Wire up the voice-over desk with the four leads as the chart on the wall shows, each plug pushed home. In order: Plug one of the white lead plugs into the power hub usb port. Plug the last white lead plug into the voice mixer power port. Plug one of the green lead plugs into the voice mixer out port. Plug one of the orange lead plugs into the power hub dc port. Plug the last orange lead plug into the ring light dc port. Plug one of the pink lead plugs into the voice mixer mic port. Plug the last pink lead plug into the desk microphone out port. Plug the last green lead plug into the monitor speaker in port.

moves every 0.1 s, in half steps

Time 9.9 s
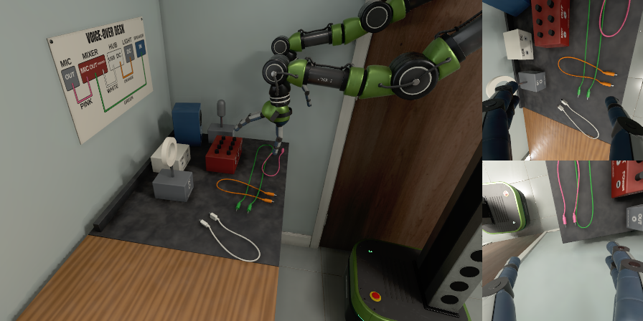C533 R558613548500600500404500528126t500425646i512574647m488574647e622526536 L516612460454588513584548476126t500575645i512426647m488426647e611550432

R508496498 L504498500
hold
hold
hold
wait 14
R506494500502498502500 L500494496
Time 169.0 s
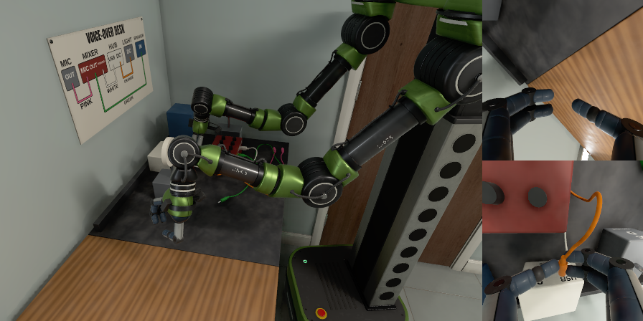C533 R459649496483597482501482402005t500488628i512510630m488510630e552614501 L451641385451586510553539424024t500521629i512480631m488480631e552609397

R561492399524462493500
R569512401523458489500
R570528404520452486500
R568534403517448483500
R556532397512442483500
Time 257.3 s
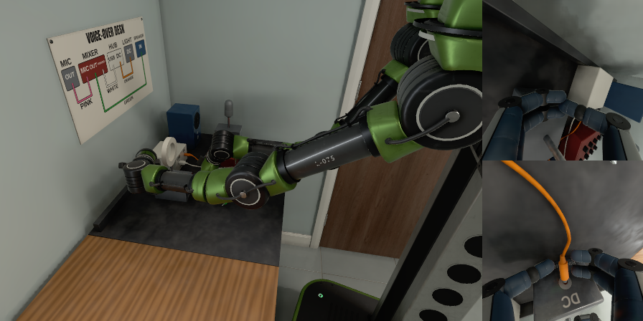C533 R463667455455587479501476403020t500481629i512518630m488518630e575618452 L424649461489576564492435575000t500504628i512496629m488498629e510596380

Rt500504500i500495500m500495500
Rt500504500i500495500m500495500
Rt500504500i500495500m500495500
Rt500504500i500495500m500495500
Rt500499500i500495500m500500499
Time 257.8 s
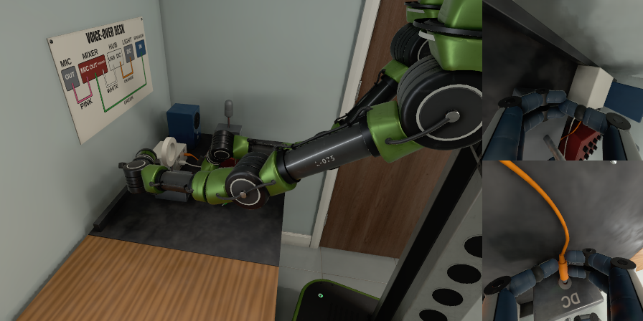C533 R463667455455587479501476403008t500487630i512511630m488513631e575618452 L424649461489576564492435575000t500504628i512496629m488498629e510596380

Ri500495500m500501499
Ri500495500
Rt500501500i500500499m500499500
Rt500504498i500499499m500497499
R502500500t500506497i500498498m500496498
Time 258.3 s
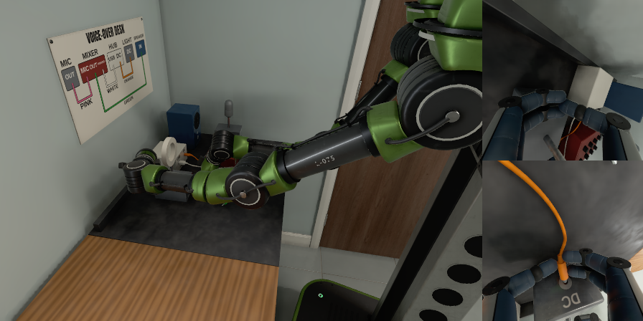C533 R463667455455587479501476403008t500485630i512508631m488513631e575618452 L424649461489576564492435575000t500504628i512496629m488498629e510596380

Rt500507496i500496497m500495497
Rm500495498
Ri500496498
hold
hold
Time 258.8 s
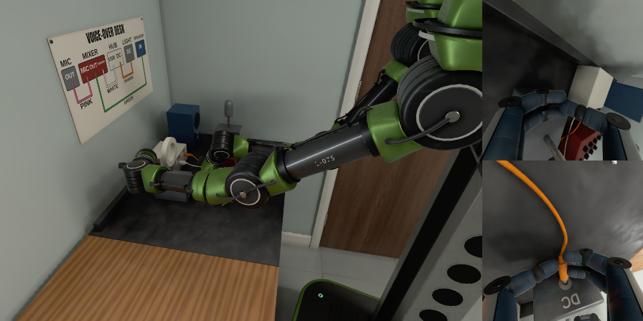C533 R463667455455587479501476403006t500487628i512508630m488512630e575618452 L424649461489576564492435575000t500504628i512496629m488498629e510596380

R502496502499500494500
R504494499498502486500
R504492499496504476500
R504490499495508468500
R504488499496508462500
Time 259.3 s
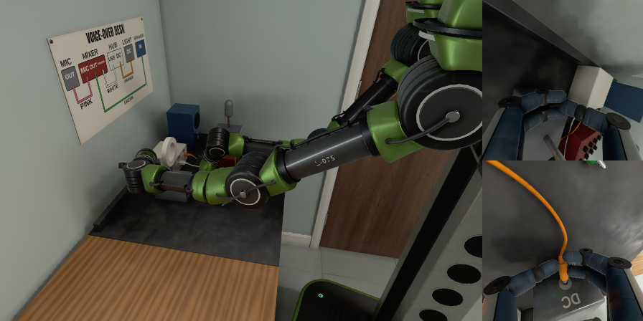C533 R464666455464591478497475403006t500487628i512508630m488512630e570615452 L424649461489576564492435575000t500504628i512496629m488498629e510596380

R504486499496510458500
R504486497495510456500
R504486497493508457500
R502488500494508462500
R502488500495506468500
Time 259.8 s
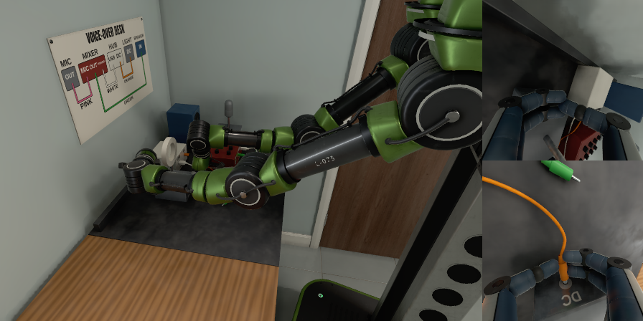C533 R464664455488596476484474405006t500487628i512508630m488512630e555602452 L424649461489576564492435575000t500504628i512496629m488498629e510596380

hold
hold
hold
R504498501
hold
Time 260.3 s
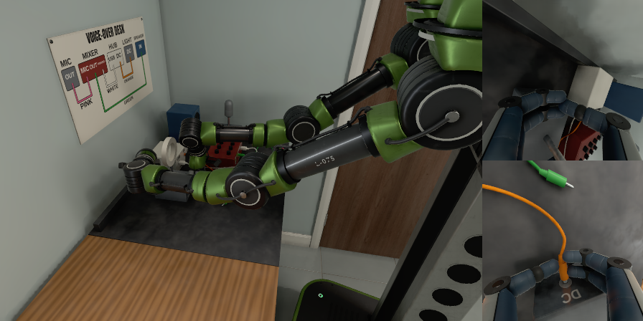C533 R465664455496597474480474406006t500487628i512508630m488512631e550596453 L424649461489576564492435575000t500504628i512496629m488498629e510596380

hold
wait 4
L506506499
R500498500 L506510499
R498498500 L506514499
R496498501 L506514501
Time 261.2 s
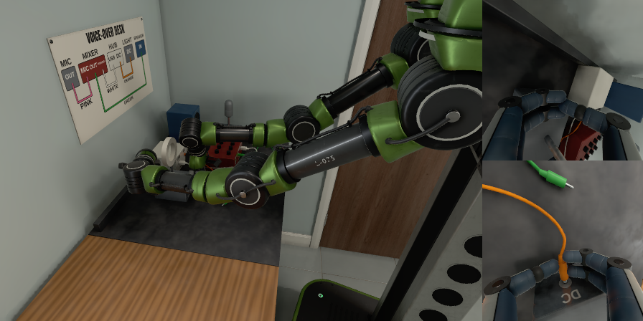C533 R465663455496597474480474406006t500487628i512508630m488512631e550596452 L424650461488576564492435575000t500504628i512496629m488499628e509596380

L506514501
R496498503
hold
hold
hold
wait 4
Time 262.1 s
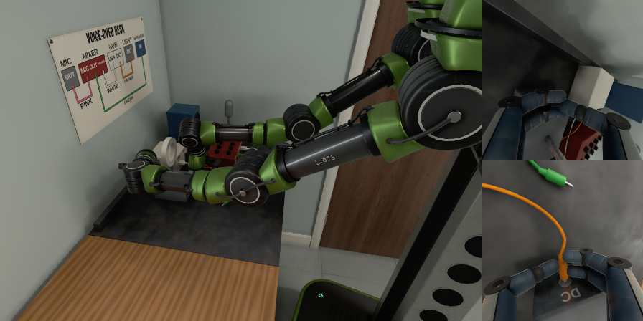C533 R464663455496597474480474406006t500487628i512508630m488512631e549595453 L424650460489576564492435576000t500504628i512496629m488499628e509595380

hold
R494498501t500509495i500493496m500493496 L506516501t500493496i500505497m500502499
R490498502t500512493i500491495m500490495 L507520503t500490494i500508496m500504498
R486496502i500490494m500490494 L507522503
R484498502 L505522503t500492495i500506497m500503499
R483496505500500500500 Lt500494497i500504498m500501500
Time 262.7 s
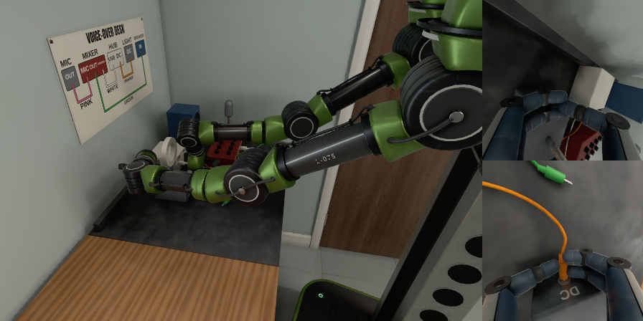C533 R463663455496597474480474406004t500488628i512508630m488511630e547593453 L424650460489576564492435576000t500503627i512498629m488501627e508594380

R481496505t500512493 Lt500495497
R483496505 L507522503
hold
Lt500494496
Lt500493496
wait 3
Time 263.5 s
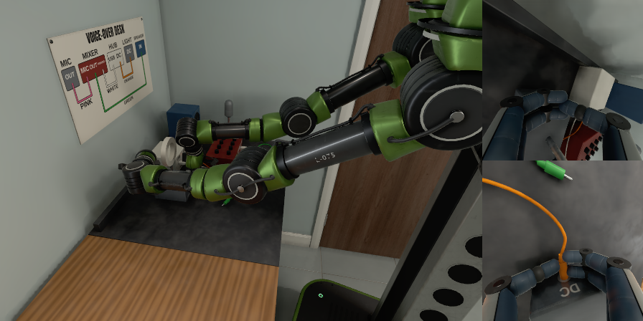C533 R462663455496597474480474405004t500488628i512508630m488511630e545590453 L424650460489576564492435576000t500504628i512498629m488502627e507593381

hold
R496498501
R500498502t500510494i500492495m500492495 Lt500494497i500503498
R504498501t500508495i500493496m500493496 Lt500495498m500499501
Rt500507496i500493497m500494497 Lt500496498i500502499m500498501
R504498501i500494497 Lt500496498
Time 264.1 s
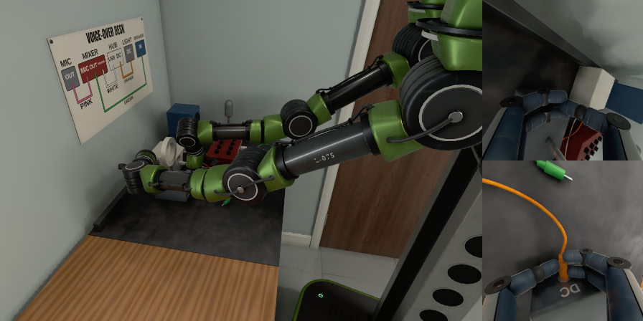C533 R462663455496597475480474405005t500488628i512508630m488512630e546591453 L424650460489576564491435576000t500504628i512497630m488502627e508593381

Rt500506497m500494497 L509518503t500496499m500498502
Rt500503498i500498498m500497498 L509512503i500502499
Rt500496500i500506499m500504499 L510504502t500496499m500497502
Rt500492501i500511500m500508500 L508492501t500497499i500501500m500497502
Rt500492501i500511500m500508500 L508482501502500502500t500498499m500497502
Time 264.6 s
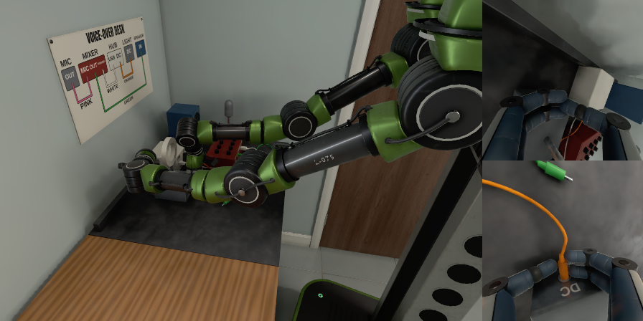C533 R462663455496597474480474406015t500483629i512515630m488516630e547592453 L424650461489576564491435576000t500504629i512497630m488500629e509595380

Ri500508501m500507501 L508482499i500500499
Rm500505500 L508484499t500499499i500500499m500499500
Ri500501500m500505500 Li500501499
Lt500498499i500502499m500501499
Lt500497499i500503499
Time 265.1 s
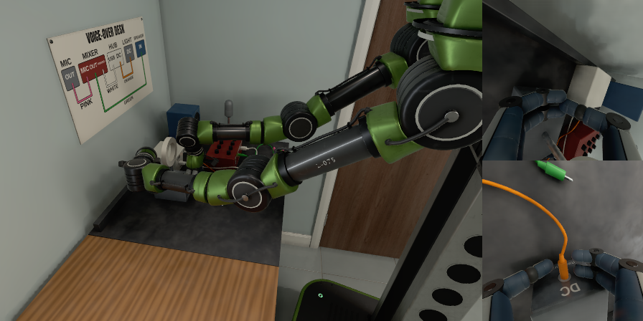C533 R462663455496597474480474405025t500479629i512520630m488522630e547593453 L424648461488576564492435575000t500504628i512496630m488497630e511598379

Rm500501500
Rm500500501 Lt500498499i500502499
Rm500499501 Lt500499499i500501499m500501500
hold
Rm500498500
hold
Li500502499
Rm500498499
hold
hold
Rm500498500
hold
hold
hold
hold
hold
hold
hold
hold
hold
hold
Rm500500499
Rm500501500
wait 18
Rm500499500
hold
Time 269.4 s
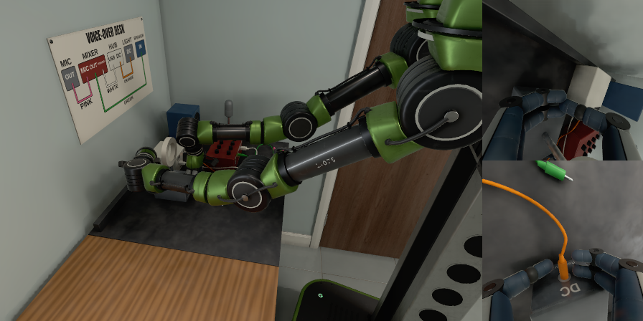C533 R462663455496597474480474405024t500479629i512520630m488520630e547593453 L424648461488576564492435575000t500504629i512496630m488497630e511598379

R504492501 L505488493
R505482503 L509466478
R507466507 L500442460499498508500
R509446509m500501500 L483420442495492523500
R517436518502500502500 L459404444490484542500
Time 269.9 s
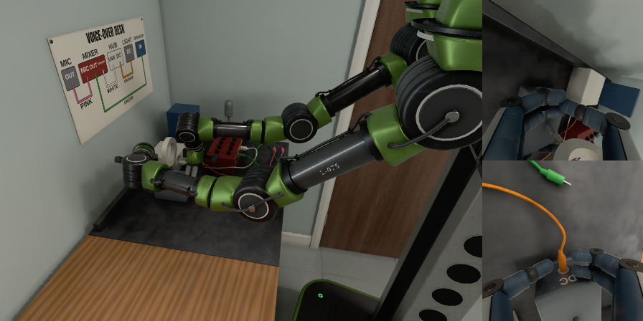C533 R463658456496597475480474405024t500479629i512520630m488519631e548594453 L423639455482575563494435576000t500504629i512496630m488497630e514602376

R528436534507498503500 L440394465479476562500
R545446554509500507500 L437402487476474565500
R564458573512508510500 L458430501481480549500
R577470581511518517500
R577480579507528521500 L494484501
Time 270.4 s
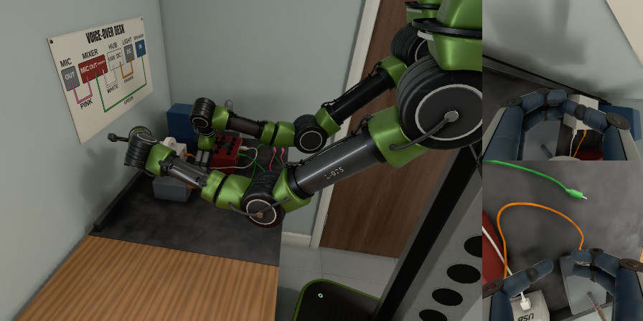C533 R472649467489598481477479405024t500479629i512520630m488520631e558605456 L413625452451571551504443582000t500504629i512496630m488497630e519607376

R564488563503530522500
R543492540502522516500
R521496519
hold
hold
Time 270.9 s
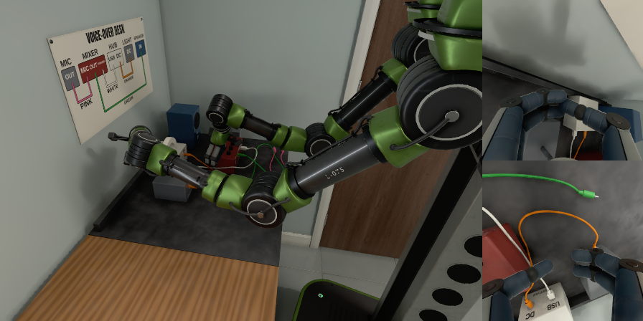C533 R478648474478596485468478408024t500479629i512520630m488520631e568613458 L412625452450570551504443582000t500504629i512496630m488497630e519607376

hold
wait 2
R502492500e498492502 L502490500e494488501
R502480500e498480502 L502480500e494476503
R502464500e498462502 L502462500e494460503
R502446500e496448503 L504446499e496446503
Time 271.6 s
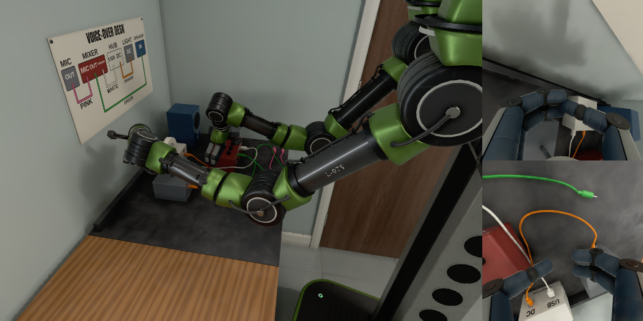C533 R478646474478596485468478408024t500479629i512520630m488520631e568611458 L412624452450570551504443582000t500504629i512496630m488497630e519605376

R504432499e494440503 L504430499e494438503
R504428499e494438503 L504428499e494436503
R502432500e494438503 L502432500e494436503
R502438500e496438503 L502438500e494436503
R502438502e496438503 L502436500e494436503
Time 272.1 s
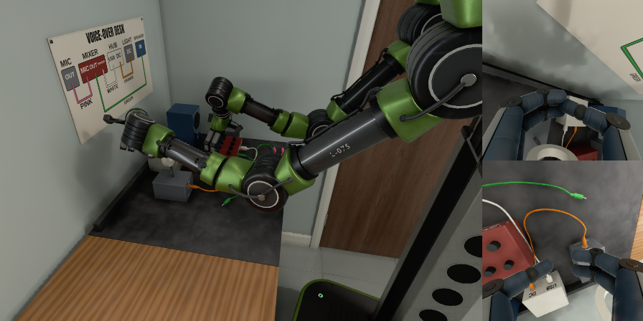C533 R479633474478596485468478408024t500479629i512520630m488520631e568600458 L412610452450570551504443582000t500504629i512496630m488497630e519593376

R502440502e496438503 L502438500e496436503
R502440502e496438503 L504438499e496436503
R502438500e496438503 L504438499e496436503
R502440500e496438501 L504440499e496436503
R502438500e496438501 L502438502e494436503
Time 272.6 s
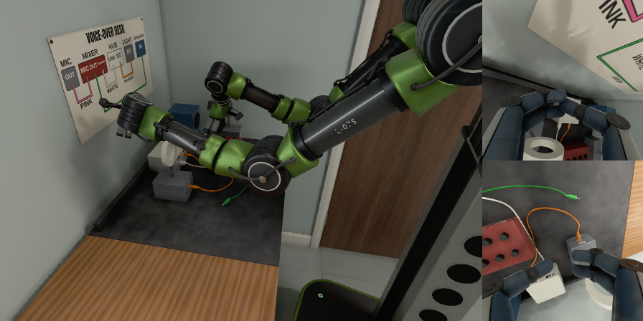C533 R479621474478596485468478408024t500479629i512520630m488520631e568588458 L412599452450570551504443582000t500504629i512496630m488497630e519582376

R502444500e498440502 L502442502e496438503
R502454500e500442502 L502452502e496438503
R502470500e500458502 L504468499e496454501
R504484499
hold
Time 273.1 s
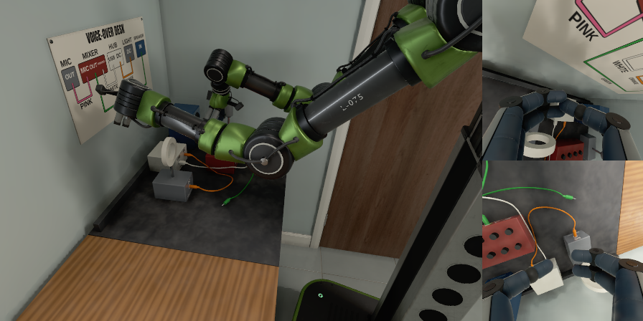C533 R479614474478596485468478408024t500479629i512520630m488520631e568579458 L412591452450570551504443582000t500504629i512496630m488497630e519572376

hold
hold
hold
B500498497
B499490485
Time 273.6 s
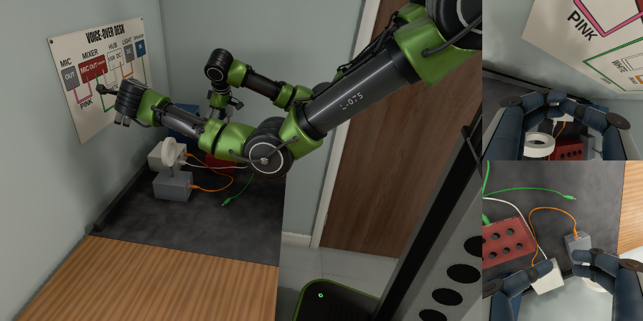C533 R479613475478596485467478408024t500479629i512520630m488520631e569579458 L413590453451570551505443582000t500504629i512496630m488497630e519572377

B498478469
B497469457
R509498515 B497469457
B498478469
hold
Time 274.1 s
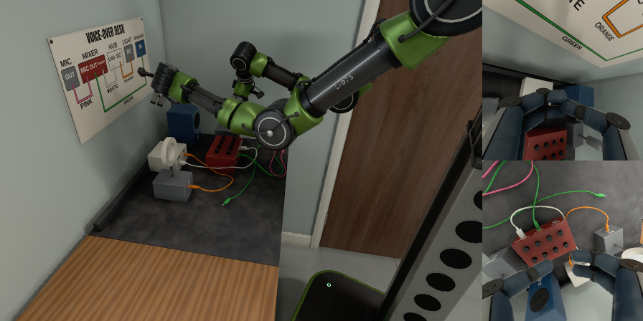C533 R499614506476596486456477413024t500479629i512520630m488520631e584579475 L431590493457571556515444582000t500504629i512496630m488497630e525572400

hold
hold
hold
hold
hold
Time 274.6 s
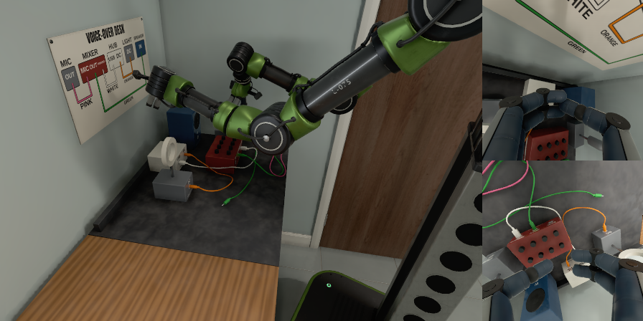C533 R496613501477597488456478413024t500479629i512520630m488520631e584579475 L428591488458570557515443581000t500504629i512496630m488497630e524572400

hold
hold
hold
hold
hold
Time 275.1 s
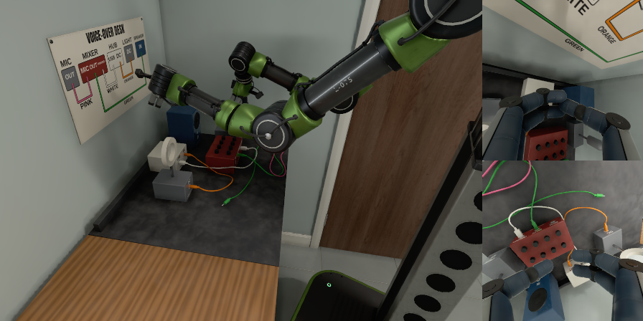C533 R497613502477596488456478413024t500479629i512520630m488520631e584579475 L428590489457570557515443581000t500504629i512496630m488497630e525572400

hold
hold
hold
R519516522499514496500 L521520508497500497500
R536536544498530494500 L540546515495498491500
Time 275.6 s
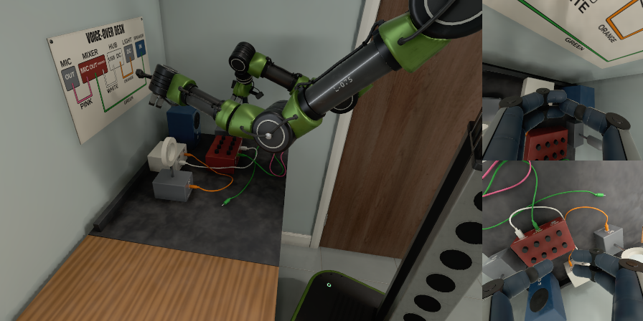C533 R498614504477597488453478414024t500479629i512520630m488520631e584579475 L430592490458571557514444581000t500504629i512496630m488497630e525572400

R554558576498552492500 L564574533500494485500
R565568602498566492500 L581588549506488479500
R572576618498576494500 L590600559512484476500
R578580623500580494500 L592608557512482471500
R582586616502580493500 L591616546509484468500
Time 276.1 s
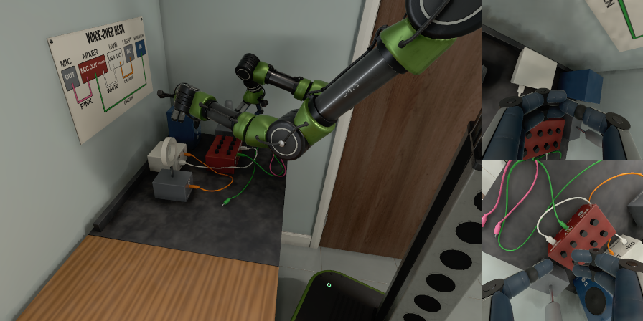C533 R510628524478597497420480444024t500479629i512520630m488520631e588580482 L445610499464575556499439579000t500504629i512496630m488497630e534578402

R587594604502578491500 L591620534507486467500
R593602583501572489500 L592624523503488468500
R603610566500568485500 L592624515499490469500
R610612543498560480500 L586610508496494472500
R616612526497556476500 L574594503495496476500
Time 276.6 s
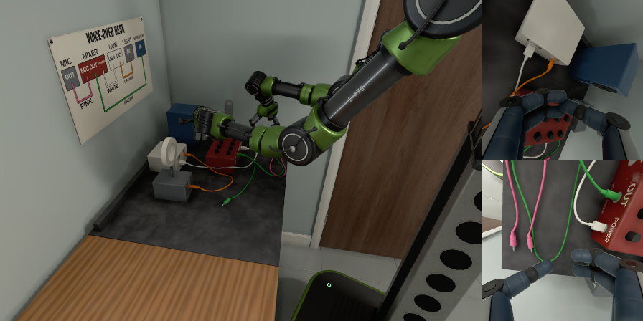C533 R529649538487599505402488486024t500479629i512520630m488520631e593581489 L462634503477581555481441579000t500504629i512496630m488497630e542582402

R611602509495546476500 L550560500
R598586499496536478500 L529532498498498492500
R567556493496524485500
R538528493
hold
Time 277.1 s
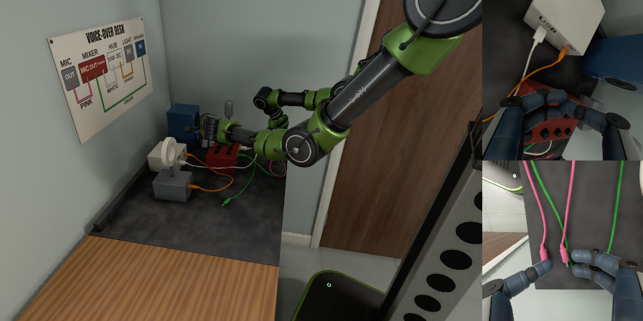C533 R544662538500600503400499507024t500479629i512520630m488520631e596582491 L467640503480582553477443579000t500504629i512496630m488497630e544583402

R505502496
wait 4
L501498498
R501498496 L501498496
hold
hold
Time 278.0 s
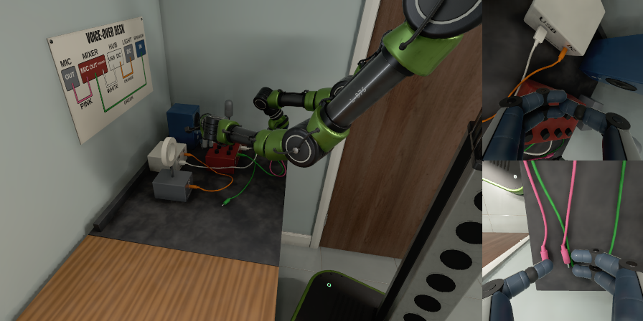C533 R545663538500600503400500507024t500479629i512520630m488520631e596582491 L467640503480582553477443579000t500504629i512496630m488497630e544583402

hold
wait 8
R498510501500482500500t500501500i500499500m500499500
R495524506500468500500t500503498i500498499m500498499
R495532506500468500500t500501500i500499500m500499500
R497534503502478499500t500502499i500498499m500498499
